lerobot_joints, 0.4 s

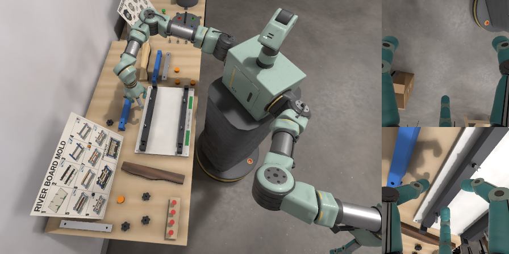R joints 107 52 -109 99 -111 100 51, 499 -315 135, -1 0 -100, -80 60 1, 55, tips 0 -36 146, 30 18 146, -31 18 146. L joints 112 19 63 106 20 126 92, 186 580 312, 0 0 -100, 0 -100 0, 142, tips 0 82 147, 71 -41 147, -71 -41 147. Torso joints 380. Base. Camera 564 320 1002, -22 -37 -90, -84 54 -1
{"right_j1.pos": 106.7, "right_j2.pos": 52.1, "right_j3.pos": -109.5, "right_j4.pos": 99.1, "right_j5.pos": -111.3, "right_j6.pos": 99.6, "right_j7.pos": 50.8, "right_grip.pos": 39, "right_thumb_x.pos": 0.0, "right_thumb_y.pos": -35.9, "right_thumb_z.pos": 146.4, "right_index_x.pos": 30.4, "right_index_y.pos": 17.6, "right_index_z.pos": 146.5, "right_middle_x.pos": -31.1, "right_middle_y.pos": 17.7, "right_middle_z.pos": 146.4, "left_j1.pos": 112.3, "left_j2.pos": 19.5, "left_j3.pos": 63.4, "left_j4.pos": 106.0, "left_j5.pos": 19.7, "left_j6.pos": 126.3, "left_j7.pos": 92.4, "left_grip.pos": 100, "left_thumb_x.pos": 0.0, "left_thumb_y.pos": 82.0, "left_thumb_z.pos": 146.6, "left_index_x.pos": 71.1, "left_index_y.pos": -41.0, "left_index_z.pos": 146.5, "left_middle_x.pos": -71.1, "left_middle_y.pos": -41.0, "left_middle_z.pos": 146.5, "t1.pos": 380.1, "forward.pos": 0.0, "left.pos": 0.0, "turn_left.pos": 0.0}

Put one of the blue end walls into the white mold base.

{"right_j1.pos": 103.6, "right_j2.pos": 49.0, "right_j3.pos": -110.9, "right_j4.pos": 78.6, "right_j5.pos": -109.1, "right_j6.pos": 97.8, "right_j7.pos": 34.1, "right_grip.pos": 39, "right_thumb_x.pos": 0.0, "right_thumb_y.pos": -36.4, "right_thumb_z.pos": 146.3, "right_index_x.pos": 30.7, "right_index_y.pos": 17.7, "right_index_z.pos": 146.5, "right_middle_x.pos": -30.7, "right_middle_y.pos": 17.9, "right_middle_z.pos": 146.5, "left_j1.pos": 112.3, "left_j2.pos": 19.5, "left_j3.pos": 63.4, "left_j4.pos": 106.1, "left_j5.pos": 19.7, "left_j6.pos": 126.3, "left_j7.pos": 92.4, "left_grip.pos": 100, "left_thumb_x.pos": 0.0, "left_thumb_y.pos": 82.0, "left_thumb_z.pos": 146.6, "left_index_x.pos": 71.1, "left_index_y.pos": -41.1, "left_index_z.pos": 146.5, "left_middle_x.pos": -71.1, "left_middle_y.pos": -41.1, "left_middle_z.pos": 146.5, "t1.pos": 380.1, "forward.pos": 0.0, "left.pos": 0.0, "turn_left.pos": 0.0}
